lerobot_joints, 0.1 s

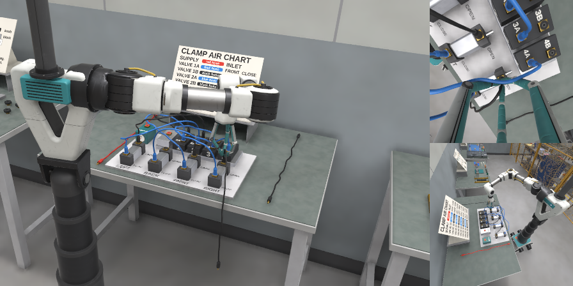R joints 74 80 -87 98 -95 78 -96, 435 -443 945, 0 0 -100, 41 -91 0, 2, tips 0 -5 200, 6 0 198, -8 6 200. Torso joints 453. Base. Camera -1025 -635 1803, 86 14 -48, 18 -98 5
{"j1.pos": 74.2, "j2.pos": 80.4, "j3.pos": -87.0, "j4.pos": 98.3, "j5.pos": -95.2, "j6.pos": 77.7, "j7.pos": -95.8, "grip.pos": 1, "thumb_x.pos": 0.0, "thumb_y.pos": -5.2, "thumb_z.pos": 199.7, "index_x.pos": 5.9, "index_y.pos": 0.1, "index_z.pos": 198.4, "middle_x.pos": -8.5, "middle_y.pos": 6.5, "middle_z.pos": 199.8, "t1.pos": 453.4, "forward.pos": 0.0, "left.pos": 0.0, "turn_left.pos": 0.0}

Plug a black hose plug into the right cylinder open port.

{"j1.pos": 74.2, "j2.pos": 80.4, "j3.pos": -86.9, "j4.pos": 98.2, "j5.pos": -95.3, "j6.pos": 77.7, "j7.pos": -95.8, "grip.pos": 0, "thumb_x.pos": 0.0, "thumb_y.pos": -3.2, "thumb_z.pos": 197.7, "index_x.pos": 2.9, "index_y.pos": 1.1, "index_z.pos": 197.4, "middle_x.pos": -2.5, "middle_y.pos": 1.5, "middle_z.pos": 196.8, "t1.pos": 453.6, "forward.pos": -0.1, "left.pos": -0.1, "turn_left.pos": 0.0}
